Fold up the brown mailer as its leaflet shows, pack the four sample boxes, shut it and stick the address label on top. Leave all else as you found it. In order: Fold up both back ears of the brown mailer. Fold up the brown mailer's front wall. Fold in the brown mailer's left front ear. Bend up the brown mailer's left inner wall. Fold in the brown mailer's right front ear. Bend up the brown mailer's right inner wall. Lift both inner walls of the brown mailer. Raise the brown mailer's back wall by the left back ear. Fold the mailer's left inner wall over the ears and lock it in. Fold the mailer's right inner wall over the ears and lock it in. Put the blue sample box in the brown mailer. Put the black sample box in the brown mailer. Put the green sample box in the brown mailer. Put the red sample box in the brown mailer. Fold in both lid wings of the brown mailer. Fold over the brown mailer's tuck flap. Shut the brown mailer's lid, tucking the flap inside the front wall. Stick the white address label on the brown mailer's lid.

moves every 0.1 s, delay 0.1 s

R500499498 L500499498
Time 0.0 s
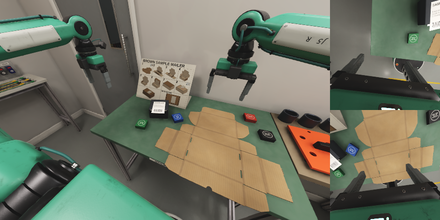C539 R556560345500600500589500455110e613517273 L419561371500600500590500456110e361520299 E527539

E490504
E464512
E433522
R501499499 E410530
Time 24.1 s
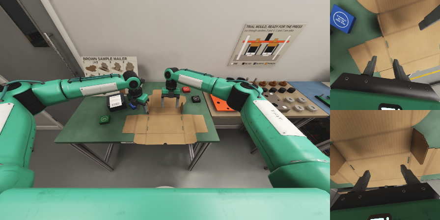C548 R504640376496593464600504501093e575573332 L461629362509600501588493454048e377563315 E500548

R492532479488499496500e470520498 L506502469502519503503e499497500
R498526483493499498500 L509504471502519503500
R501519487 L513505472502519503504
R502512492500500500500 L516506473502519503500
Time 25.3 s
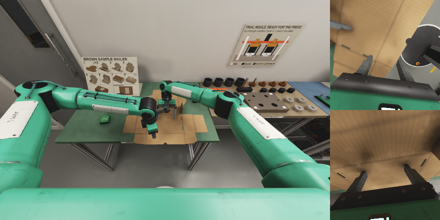C548 R500654368501587451600500502100e564584331 L479640332501600508525508403069e388566322 E500548

L515520486502518502500
L510524490502512501500
L506525494501506501500
L503521498
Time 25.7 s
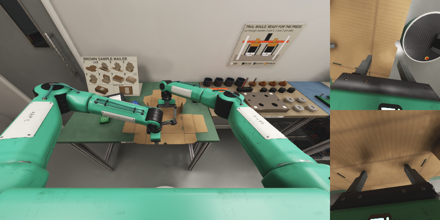C548 R500654368501587451600500502100e563584331 L484648328500599511504511401069e395570325 E500548

L501514500
L500507500
hold
hold
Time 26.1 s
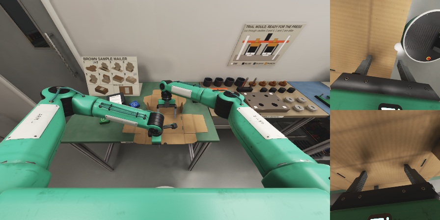C548 R500654368501587451600500502100e564584331 L485655327499599511502511401069e397574325 E500548

hold
hold
L500500500
L500500501
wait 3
L499499505500501500500
L498499509
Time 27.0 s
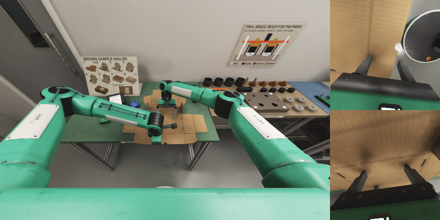C548 R500654368501587451600500502100e564584331 L485655328499599511502511401069e397574325 E500548

L499499511
L500499509
L500499508
hold
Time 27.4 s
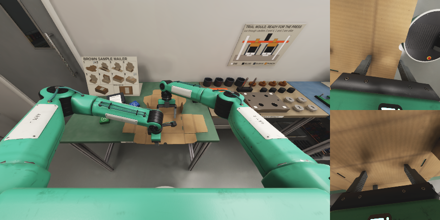C548 R500654368501587451600500502100e564584332 L485655330500600510501510400072e397574326 E500548

L500496506
L501491506
L501487507
L501484508e498489501
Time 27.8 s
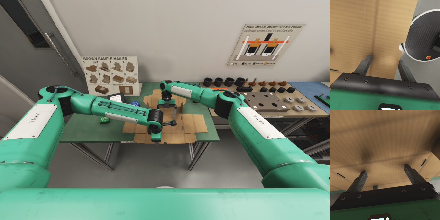C548 R500654368501587451600500502100e564584332 L484654331499600509501509400072e396573326 E500548

L501482510e499485502
L501481512503500500500
L501480514507500500500
L501479516512500500500
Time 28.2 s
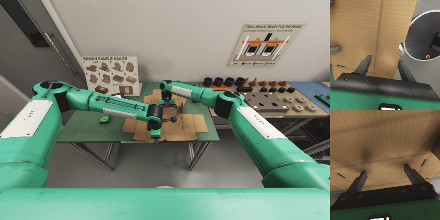C548 R500654368501587451600500502100e564584332 L484647332499600509501509400072e396568326 E500548

L501480518516499500500
L501482520518499500500
L501485521519500500500
L501487522518500500500
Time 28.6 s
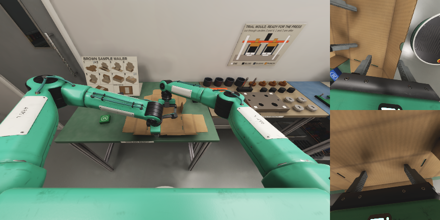C548 R500654368501587451600500502100e564584332 L484638338499596527501527404070e396563327 E500548

L501490522518500499500
L500492522518500500500
L500498522515500500500
L500504521510500500500
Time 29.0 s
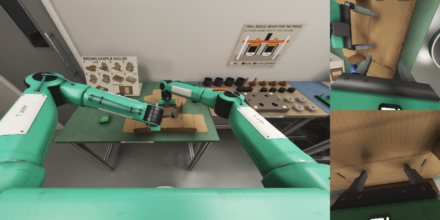C548 R500654368501587451600500502100e564584332 L484634346499587550501550413070e397561327 E500548

L500511516e504504501
L500518511503500500479
L501520505
L501519502501500500468
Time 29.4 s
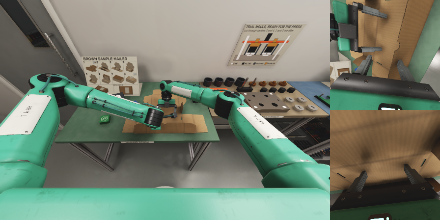C548 R500654368501587451600500502100e564584331 L484638353499582557501557418059e398563327 E500548

L501517503
L500513509
L500511508
L500508505499500500500
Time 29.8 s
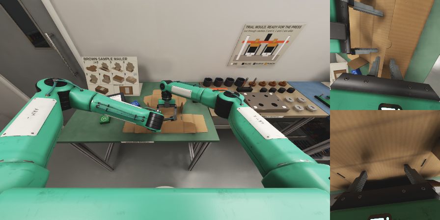C548 R501654369501587451600500501100e564584332 L484644354499582557501557418027e399567328 E500548

L500497495495500500500
L500486483490500500500
L500482468486500500500
L500484459484500500500e496487499
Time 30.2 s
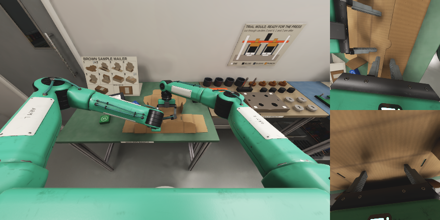C548 R500654368501587451600500502100e564584331 L484641351499586551501551414027e397565327 E500548

L501490461483500500500
L501493468483500500500
L501489475484500500500
L497484481486500500493
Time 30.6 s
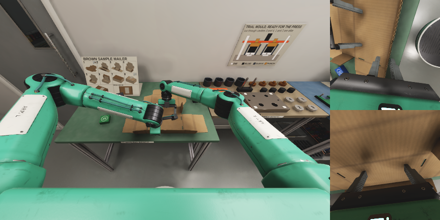C548 R500654368501587451600500502100e564584331 L484637337499595532501532405027e396561326 E500548

L479488484491500500500
L459497485496500500487
L447502485498500500500
L447506486499500500495e450498467
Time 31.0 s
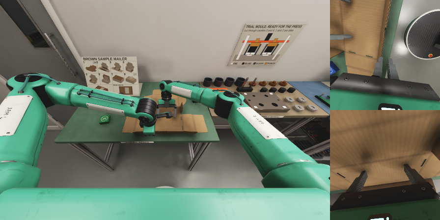C548 R500654368501587451600500501100e563584331 L476633328500599516502516401012e385559321 E500548

L457520493
L468533500499500501495
L481538505
L491533507
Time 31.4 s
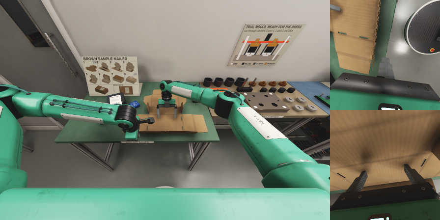C548 R501654368501587451600500502100e564584331 L457641325500599515501515401000e369562309 E500548

L497519505500500500500
L500506502
hold
hold
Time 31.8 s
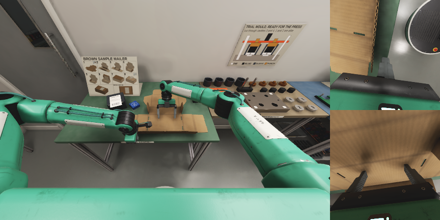C548 R500654368501587451600500502100e564584331 L454650327500599514501514401000e368567308 E500548

hold
L495494516500501499500
L489489531499501497500
L493487535497501494500
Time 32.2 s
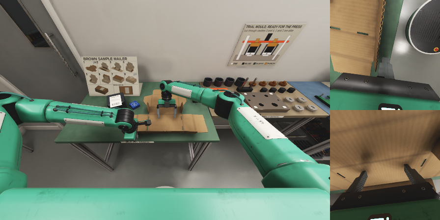C548 R500654368501587451600500501100e564584331 L453648331501599514501514401000e367566307 E500548

L501489532496501492500e498494498
L511489529496501491500e504495504
L518490525496500491500
L525491520497500491500
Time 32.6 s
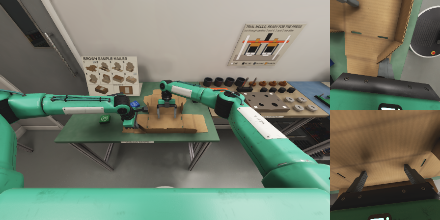C548 R501654368501587451600500502100e564584331 L454644344513599508501508400000e365563306 E500548

L528494514497501490500
L531497507496501490500
L530499501496500491500
L529501494498500494500
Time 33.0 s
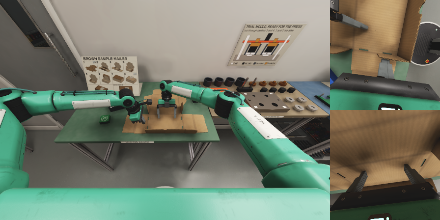C548 R501654368501587451600500501100e564584331 L466642350526596502501502400000e370565309 E500548

L526504489499500496500e512505509
L522505485
L517505484
L513505484
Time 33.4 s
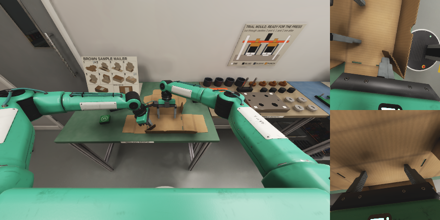C548 R500654368501587451600500501100e564584331 L475643345531595501501501400000e374568313 E500548

L509505486
L504503491
L501501498
L494496510
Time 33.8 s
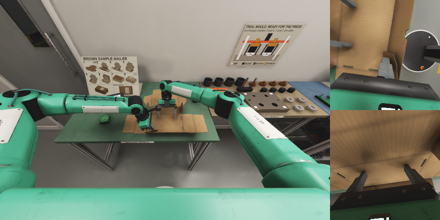C548 R500654368501587451600500502100e564584331 L478645341531595501501501400000e376569314 E500548

L487493520
L478492522500500501500
L473494517501500503500
L471495510502499505500
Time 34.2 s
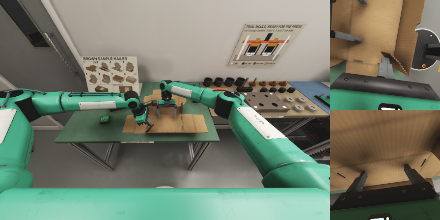C548 R500654368501587451600500502100e564584331 L471643348530595501501501400000e373568312 E500548

L471496502503499507500e489487492
L474490494504500508500e488485491
L478483489503500507500e486485489
L480479492501496504500
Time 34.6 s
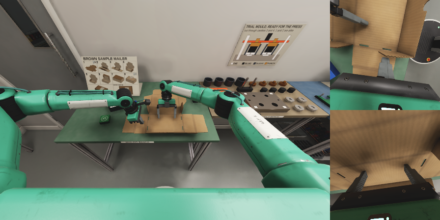C548 R500654368501587451600500502100e564584331 L461640348522597505501505400000e368563308 E500548

L480480498499492502510
L483485502497487501507
L486490504497483501500
L489494505497482501507
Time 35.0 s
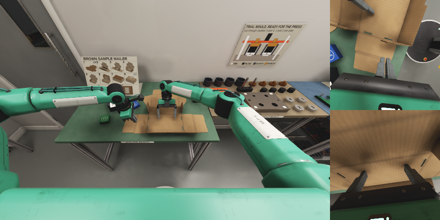C548 R501654368501587451600500502100e564584331 L452632347518598506515504401004e362559303 E500548

L489496505497482501514
L488498506497481501500
L488500506497481501506
L489502507497481501500e498499499
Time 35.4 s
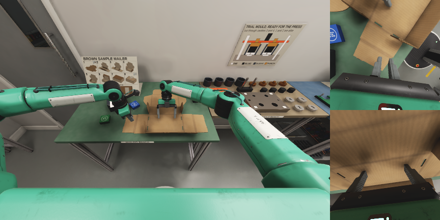C548 R501654368501587451600500502100e564584331 L446631349515599507542500409024e360558300 E500548

L490503508497482500507e499499500
L490503508497482501500e500499500
L490504507497481501507e500501500
L491504508498481501500
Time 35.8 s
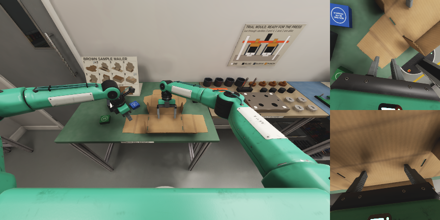C548 R501654368501587451600500502100e564584331 L441632353512599506565497424038e359558300 E500548

L490504508497482501506
L490505507497482501500
L491506507497481501507
L492507507497481501500
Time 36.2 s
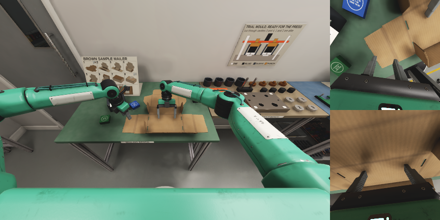C548 R501654368501587451600500502100e564584331 L437634356510599505583495444051e359559299 E500548

L493508506497482501507
L494510504498482501500e504502504
L496511503498481501506
L498512501497481500500
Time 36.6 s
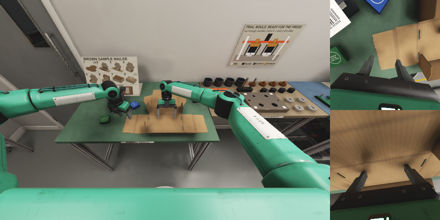C548 R501655368501587451600500502100e564584331 L434639358507600503595494469064e360561300 E500548

L500514499497482500506
L501515499498483501500
L501516500498485501500
L501522500498491500500
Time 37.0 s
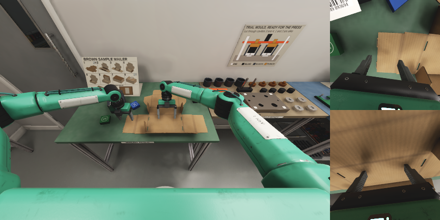C548 R501655368501587451600500502100e564584331 L433645358506600501600494495070e361563301 E500548

L501525500
L501522499e505507505
L501514500
L501506500
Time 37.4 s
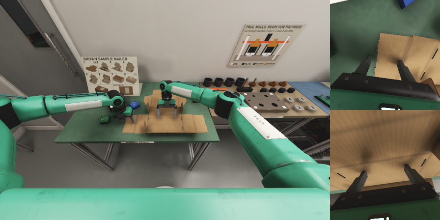C548 R501654368501587451600500502100e564583331 L433654358507600500600493501070e363566303 E500548

hold
L501503499500500500500
hold
hold
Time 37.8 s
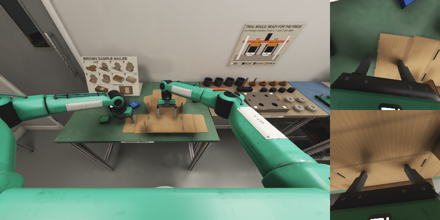C548 R500654368501587451600500502100e564584332 L433654358505600500600495501070e363566304 E500548

L506503499
L511502499
L515502499
L514501499
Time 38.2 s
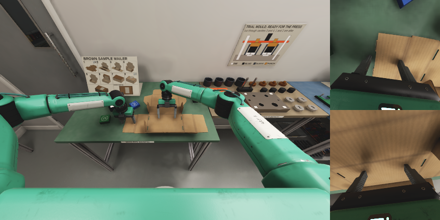C548 R501654368501587451600500501100e564584332 L435654359504600500600496501071e364566305 E500548

L510501499
L505500499
L505497499
L505495499
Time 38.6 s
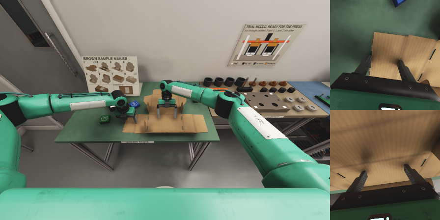C548 R501654368501587451600500501100e564584331 L437654358504600500600496501071e366567306 E500548

L505490499
L506486499
L508483499500500497500
L511481499500500495500
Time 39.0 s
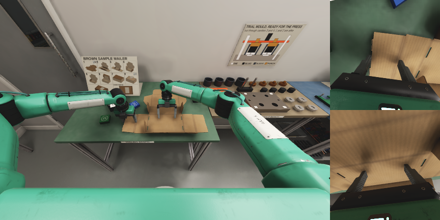C548 R501654368501587451600500502100e565584331 L437650358505600500600495501072e365566305 E500548

L513479499500501491500
L515479499501501487500
L518481499500501483500
L520482499500501481500e490502489
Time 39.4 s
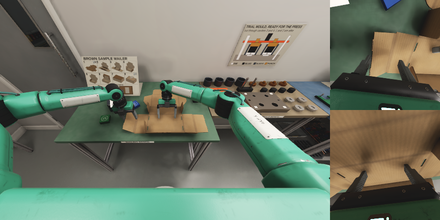C548 R501654368501587451600500502100e565584331 L441642358517598501598483501072e362564302 E500548

L523485499500500481500e493506491
L525489499500500481500e494510492
L526494499500501481500
L525499499500501481500
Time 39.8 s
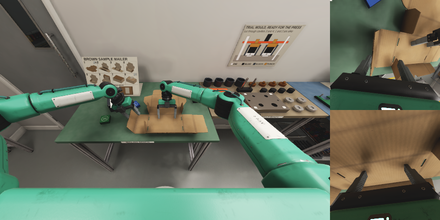C548 R501654368501587451600500502100e564584332 L448634359540592501592460501070e359565299 E500548

L524505499500500484500
L522512499500500489500
L520519499499500493500
L517522500500500496495
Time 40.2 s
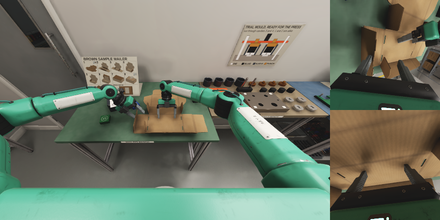C548 R500654368501587451600500502100e564584332 L456635359555583501583445501070e358570298 E500548

L513512500
L509510499501500500490
L508510499500500500500
L508509499
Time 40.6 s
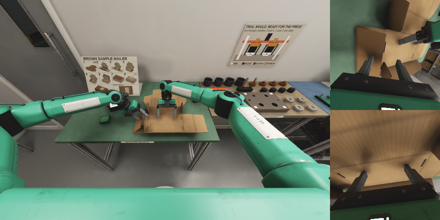C548 R501654368501587450600500502100e564584331 L461641358557582501582443501060e361574299 E500548

L505506499
L501501499500500501500
L492491499500500505500
R502510494500500500496 L482483499499500511500e498480502
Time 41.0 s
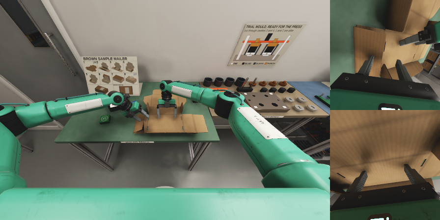C548 R501654368501587450600500502100e564584331 L462643358556583501583444501060e362575300 E500548

R505498495501500500500 L471483500500500515500e497476501
R510484494502500500482 L465488500500500516500e495477498
R518466494506500500500 L466492499500500517500
R524456491509500500485 L472493498500500517500
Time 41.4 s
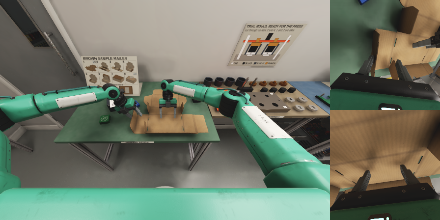C548 R503650365501588453600500502081e569582330 L449637358538593501593462501060e360566298 E500548

R531462484511500500500e551474494 L480490498500500516500
R536472477511500500485e554479489 L488484500500500515500
R540479473510500500500e555483484 L508478502497501510500
R540482471510500500484e554484480 L528476504494501506504
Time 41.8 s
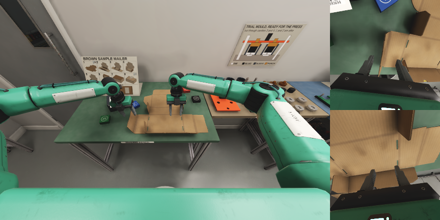C548 R516635359501595468600499502051e590572328 L442632358517599500599483501060e361560301 E500548

R539483468510500500500e552488476 L543484508490501504500
R536485465511500500485e548490474 L550494511488501504510
R529490460511500500500e542492474 L552504512487501504500
R521495454510500500487e537494475 L550509514487501504509
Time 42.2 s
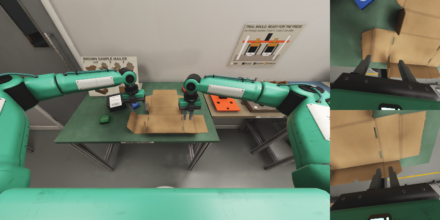C548 R531629345501599484600499501020e612566319 L459627362511598485599489502074e376556315 E500548

R515497451510500500500 L545516517487501503500
R511502452510500500495 L541523519487501503510
R508516461510500500500 L538528520487501504500
R506530474511500500500 L536530518488501504507
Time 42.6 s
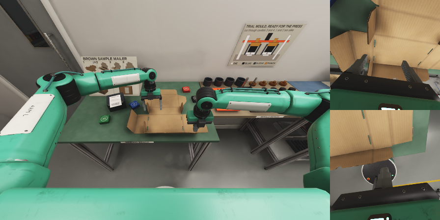C548 R537629326500600499600500501000e626564309 L478634370505594465600495502093e403563328 E500548

R504541493510500500500 L527534507489501503500
R500544508509500500500 L517536495491501503500e544527500
R498540513506500500500 L505531489495501502500e522519498
R498531510 L500522489
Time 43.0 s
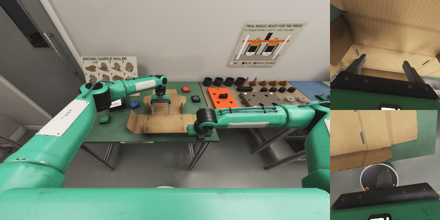C548 R538646324501599513600499501000e628573305 L488648372500587451600500501100e427574332 E500548

R499518505 L498513492
L499508494
L499509495
L499511494
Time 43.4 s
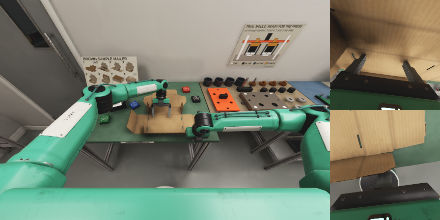C548 R538653327500599514600499501000e627578305 L488653370500587451600500501100e428577332 E500548

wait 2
L499511494
hold
R498499501
hold
R498499500
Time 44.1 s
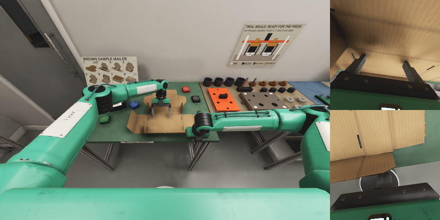C548 R538653327500599514600499501000e627578306 L488653371500587451600500501100e428577332 E500548

hold
hold
R506492513499500501500e505490498
R512484527499500503500e510484494
